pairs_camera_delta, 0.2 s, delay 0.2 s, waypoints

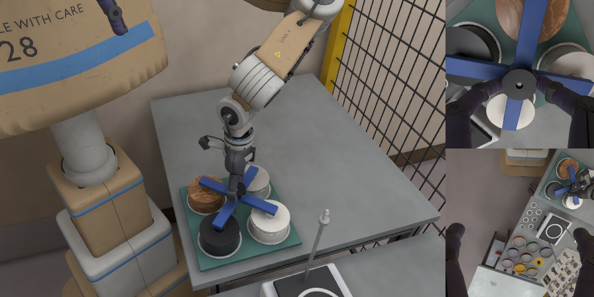R -178 -113 364, 0 72 69, 78 -44 45, 126, tips 0 -74 146, 0 74 147. L 34 92 811, 1 73 69, 26 -67 70, 37, tips 0 27 146, 0 -27 146. Base. Camera 740, -1 -72 -69

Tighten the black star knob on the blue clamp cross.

R: position x=+0 y=+0 z=+0 rotation rx=+0.0 ry=+0.0 rz=-0.1 | L: position x=+0 y=-1 z=+1 rotation rx=+0.3 ry=+32.1 rz=+31.0 grip=-15 thumb thumb_x=+0 thumb_y=-17 thumb_z=-6 index index_x=+0 index_y=+26 index_z=-9 | base forward=+0 left=+0 turn_left=+0.0
